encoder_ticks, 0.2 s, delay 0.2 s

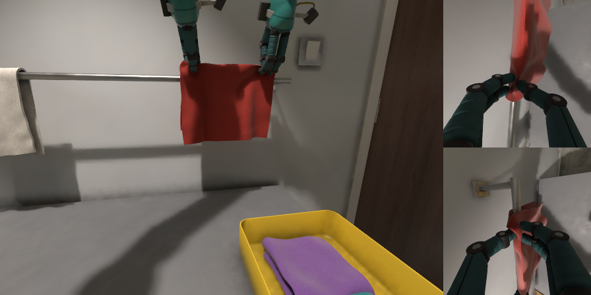R joints 106 53 -72 66 81 -76 -142, 688 -218 1171, 56 0 -83, -83 1 -56, 2, tips 0 -8 143, 12 12 145, -12 11 145. L joints 116 23 -75 45 -96 72 -131, 683 -33 1170, 56 -13 -82, -83 -3 -56, 5, tips 0 7 144, 12 -11 146, -12 -19 145. Torso joints 480. Base. Head -10 14. Camera 200 -16 1086, 95 -17 -24, -18 -98 0
3260,2654,1229,2797,2967,1179,430,2,0,-8,143,12,12,145,-12,11,145,3364,2308,1191,2557,951,2873,553,5,0,7,144,12,-11,146,-12,-19,145,480,0,0,2048,1933,2208

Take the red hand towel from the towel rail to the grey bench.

3265,2686,1235,2853,2962,1168,455,0,0,2,139,12,4,142,-12,3,142,3388,2316,1176,2591,937,2902,582,0,0,-3,140,12,0,142,-12,-13,144,481,0,0,2048,1933,2209
